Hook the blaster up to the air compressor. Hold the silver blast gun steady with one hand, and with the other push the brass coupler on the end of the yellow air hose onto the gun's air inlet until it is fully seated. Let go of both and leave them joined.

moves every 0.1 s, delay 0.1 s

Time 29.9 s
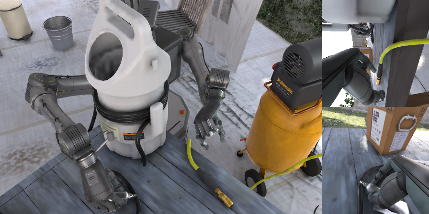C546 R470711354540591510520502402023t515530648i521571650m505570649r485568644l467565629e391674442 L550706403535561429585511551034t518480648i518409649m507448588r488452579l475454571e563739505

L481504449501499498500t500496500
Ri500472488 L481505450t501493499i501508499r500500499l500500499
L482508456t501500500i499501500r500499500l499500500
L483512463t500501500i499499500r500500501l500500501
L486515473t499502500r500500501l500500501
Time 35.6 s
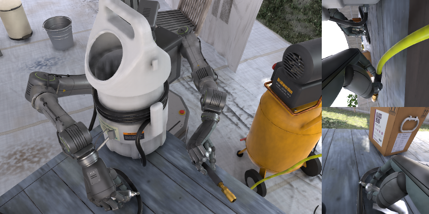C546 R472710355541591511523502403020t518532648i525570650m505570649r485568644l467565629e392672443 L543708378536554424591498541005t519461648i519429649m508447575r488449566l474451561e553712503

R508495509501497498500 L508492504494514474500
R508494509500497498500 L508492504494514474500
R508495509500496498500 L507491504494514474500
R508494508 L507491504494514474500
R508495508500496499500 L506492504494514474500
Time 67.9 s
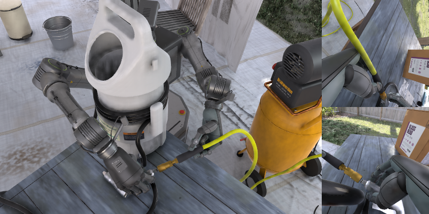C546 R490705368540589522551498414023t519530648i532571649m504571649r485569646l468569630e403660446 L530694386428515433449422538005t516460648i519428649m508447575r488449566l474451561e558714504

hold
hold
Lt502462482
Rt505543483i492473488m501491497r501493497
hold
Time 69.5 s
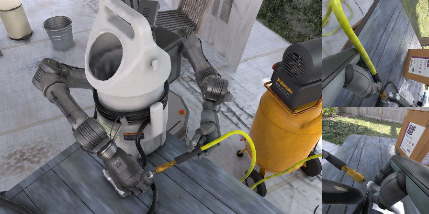C546 R490706368540589522552498414023t516531648i520572649m505571649r485568645l468569630e402661446 L529695385428515432449423537004t517459647i519428649m508447575r488449566l474451561e556714503

Lt502464483
L493498500
hold
L492498500
hold
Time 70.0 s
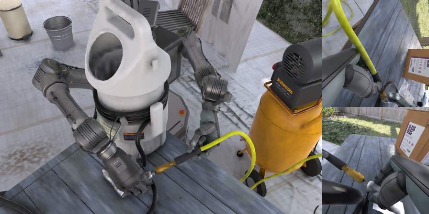C546 R489706368540589522552498414023t516531648i519572649m505571649r485568645l468569630e402661446 L528694385428515432449423537004t517459647i519427649m508447575r488449566l474451561e556713503

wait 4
Ri504473488r500495498
L492499501
L491499500
L490497500
L489494499
L488492499
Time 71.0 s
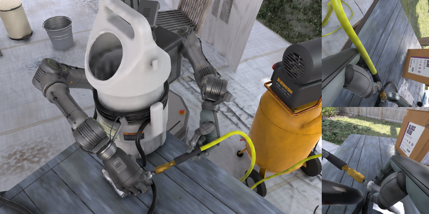C546 R489706368540589522552498414023t515531648i519572649m505571649r484568645l468569630e402661446 L528694385428515432448423537004t517459647i519427649m508447575r488449566l474451561e555712503

L487491499
L489495500
L490501501
L492507501t503463483i508543476
L493510501
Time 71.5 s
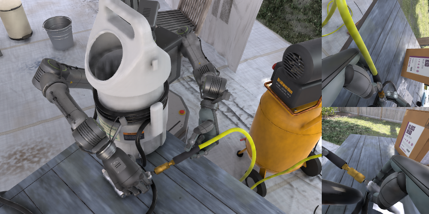C546 R489705367540589522552498414023t516531648i519572649m504571649r484568645l468569630e402661446 L527692384429516432448423537004t517460647i519428649m508447575r488449566l474451561e554709504

Rt507543483i505477492m501490495r502493497 L493511501
L493511501
L494512502
L493512501
L492506501
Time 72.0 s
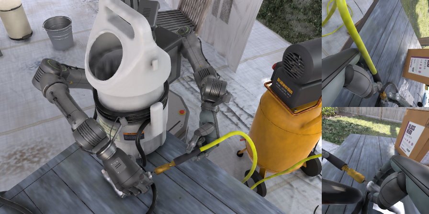C546 R489706367540589522551498414023t515531648i524573650m505571649r485568645l468569630e402661446 L528695385428515432448423537004t518460647i519428649m508447575r488449566l474451561e555714503

L490500500
L488494499
L487491499
L487490499
L487489499t501465485i508545476
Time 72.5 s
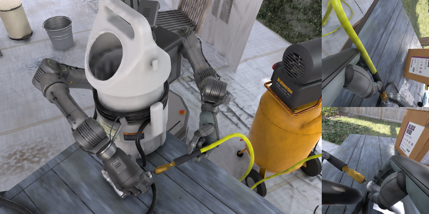C546 R489706367540589522551498414023t515531648i524573650m505571649r485568645l468569630e402661446 L528696384428515432449423537004t519458647i519427649m508447575r488449566l474451561e555714503

L486488499
L487489499
L488494500
L490501500
L492507501t502464483i508545475
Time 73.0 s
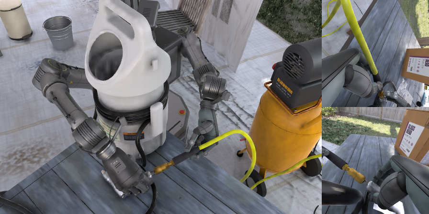C546 R489705367540589522551499414023t515531648i524573650m505571649r485568645l468569630e402661446 L527692384429516432448423537004t518459647i519427649m508447575r488449566l474451561e554709504

L492510501
L493511502
L493512501i508544476
L493512502
L493511501
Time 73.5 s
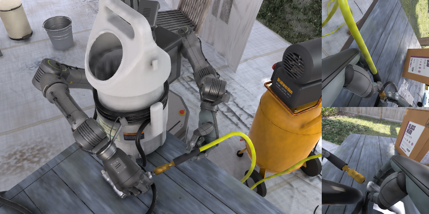C546 R489706367540589522551499414023t515531648i524573650m505571649r485568645l468569630e402661446 L527695384428515432448423537004t519459647i519427649m508447575r488449566l474451561e555713503

L492506501
L490500500
L488494499
L487491499
L487490499t502465485
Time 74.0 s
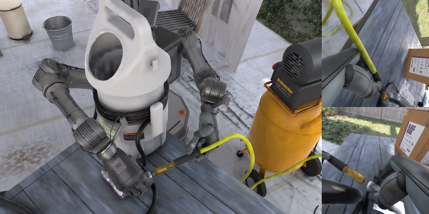C546 R489706367540589522551498414023t515531648i524573650m505571649r485568645l468569630e402661446 L528696384428515432449423537004t519458647i519427649m508447575r488449566l474451561e555715503

L487490499
L486489499
L486490499t504461481i508543478
L488494500
L490501501
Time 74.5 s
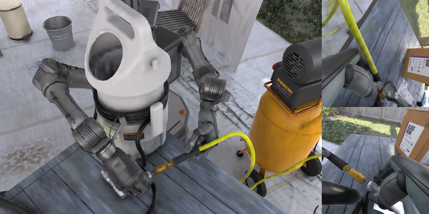C546 R489705367540589522551499414023t515531648i524573650m505571649r485569645l468569630e402661446 L526693384429515432448423537004t519458647i519427649m508447575r488449566l474451561e554710504

L492506501
L492509501
L493510501
L493511501
L493511502
